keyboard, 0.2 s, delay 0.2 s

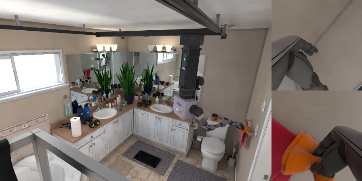R 1437 1070 1809, 60 71 -36, 61 -70 -37, 10, tips 10 28 124, 21 51 126, 5 54 129, -11 50 123, -28 49 110. L 1028 592 2439, 46 -14 88, -88 -18 43, 96, tips 15 12 123, 26 -103 125, 5 -106 125, -16 -106 122, -40 -102 103. Base. Camera 2222, 0 29 96, 100 -1 0

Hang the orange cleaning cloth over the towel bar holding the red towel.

R> a4 r1 w3 z48 thumb 0 -25 2 index 2 21 -1 middle 0 16 -2 ring -1 14 -2 little -3 11 -1
